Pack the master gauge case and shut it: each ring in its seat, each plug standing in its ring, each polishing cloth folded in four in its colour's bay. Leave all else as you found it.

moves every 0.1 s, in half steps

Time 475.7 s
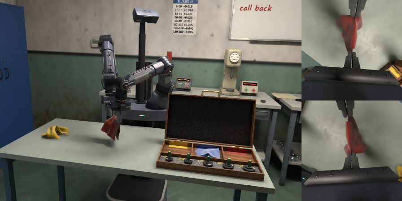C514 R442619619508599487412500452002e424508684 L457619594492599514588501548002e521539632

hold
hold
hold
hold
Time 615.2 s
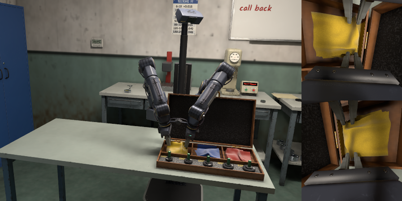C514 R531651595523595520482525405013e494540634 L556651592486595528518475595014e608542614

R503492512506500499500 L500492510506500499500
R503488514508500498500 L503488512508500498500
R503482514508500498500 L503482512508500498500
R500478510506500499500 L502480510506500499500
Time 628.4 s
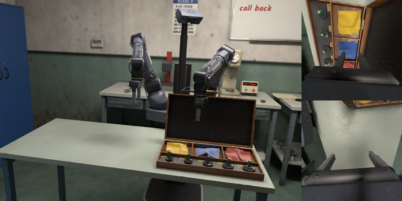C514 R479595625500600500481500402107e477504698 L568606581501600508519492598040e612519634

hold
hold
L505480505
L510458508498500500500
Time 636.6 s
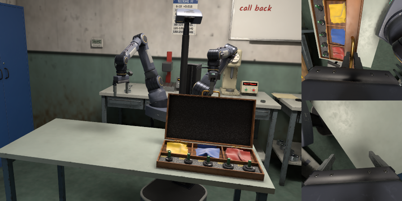C514 R451595666500600500442500419107e478504733 L593578620497598483518517597012e636518696

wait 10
L500500502
hold
hold
L499498494
L496494484
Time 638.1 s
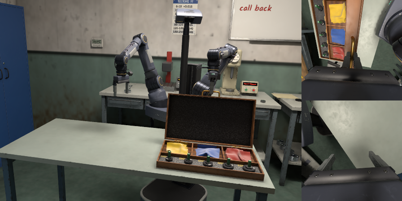C514 R451595666500600500442500419107e478504733 L593578619497599483518517597010e636517695

L496490472
L493488463500500500500
L491488455502500500500
L491488453
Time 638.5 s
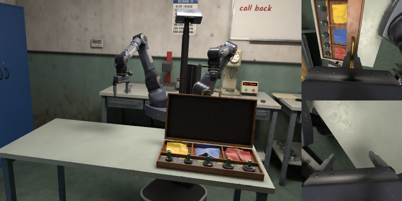C514 R451595666500600500442500419107e478504733 L591576612497599485519515597010e633513688

L490490449500500500500
L490492447500500500500
L490494449
L490498449502500500500
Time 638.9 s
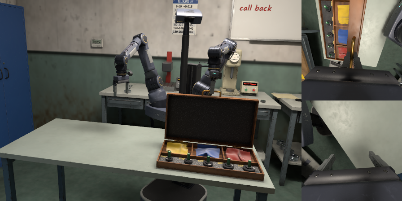C514 R451595666500600500442500419107e478504733 L589574601497599486518514597010e628509678

L490498449
L490500447
L490502449500500500500
L489502451502500500500
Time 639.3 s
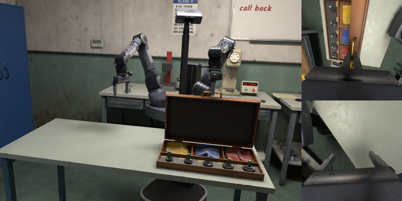C514 R451595666500600500442500419107e478504733 L587574590498599488518513597010e623506668

L489504451
L489504451502500500500
L489504453
L489506451
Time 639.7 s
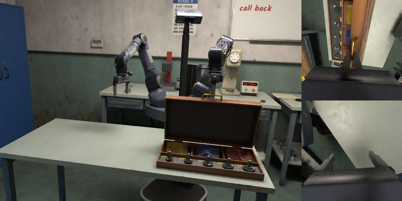C514 R451595666500600500442500419107e478504733 L585576580498599490518510598010e616504658

L489508453500502500500
L489510455
L487512456502500501500
L487516456
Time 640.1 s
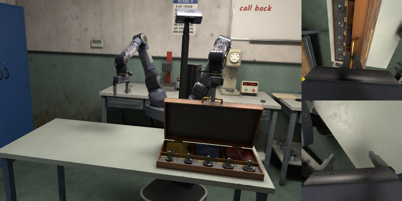C514 R451595666500600500442500419107e478504733 L583578570498600491518509598010e610504649

L487516454
L489516455502502500500
L490518457
L490518459
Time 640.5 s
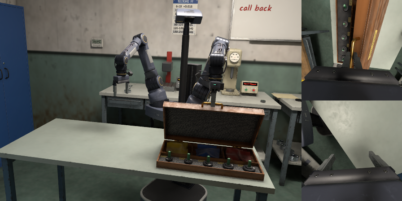C514 R451595666500600500442500419107e478504733 L581583560499600493518507598010e604506638

L491514469500502500500
L495510479
L496504491
L498500499
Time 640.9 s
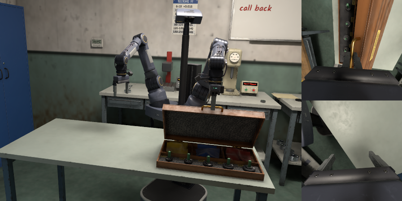C514 R451595666500600500442500419107e478504733 L581585555499600493518507598010e601508633

hold
hold
L497502495
L497510486
L494516477502500501500
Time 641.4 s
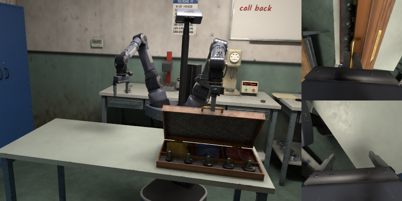C514 R451595666500600500442500419107e478504733 L580586553499600493518507598010e600509631

L494518473
L493522469502502500500
L492524467
L492530465502502500500
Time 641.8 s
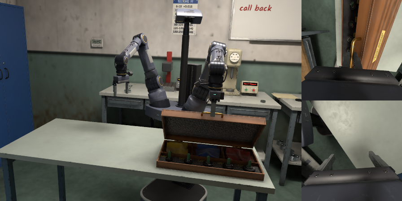C514 R451595666500600500442500419107e478504733 L579592546499600495518505598010e596513624

L492532465
L492534467
L493534469500502500500
L493536471502502500500
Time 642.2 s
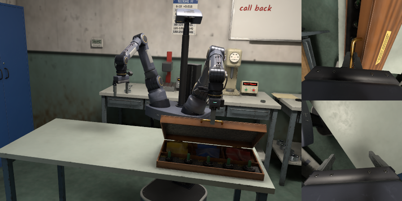C514 R451595666500600500442500419107e478504733 L577599538500600497518503598010e593519616

L491538471
L492540473502502501500
L492540475502502501500
L494538477
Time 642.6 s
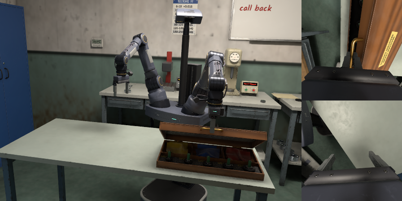C514 R451595666500600500442500419107e478504733 L576607532500600498518502598010e590526608

L495538479502502500500
L495540481
L495542481502502501500
L496544482502502501500
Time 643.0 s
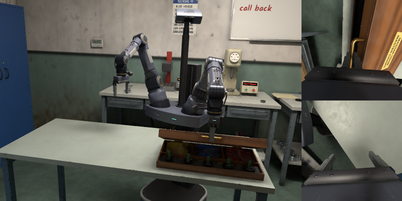C514 R451595666500600500442500419107e478504733 L575616527500600500518500598010e588534602

L496544482
L496544484502502500500
L497544486
L497544486502502500500
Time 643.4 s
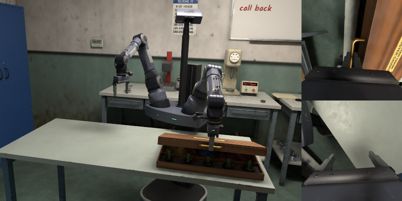C514 R451595666500600500442500419107e478504733 L574626522500600501518499598010e586542596

L497544488502502500500
L498546490502502500500
L498544492502502501500
L499536494502502501500
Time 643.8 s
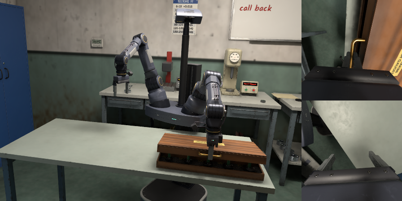C514 R451595666500600500442500419107e478504733 L574636520500600503518497598010e584551592

L498526499
L498512500500502500500
hold
hold
hold
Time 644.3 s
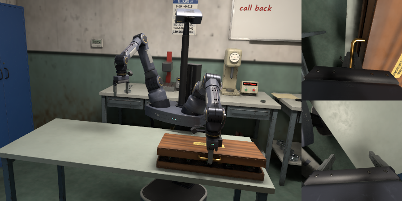C514 R451595666500600500442500419107e478504733 L574639519501600504518496598010e584555591

L499506502
L498516500
L498524500502502500500
L498524500
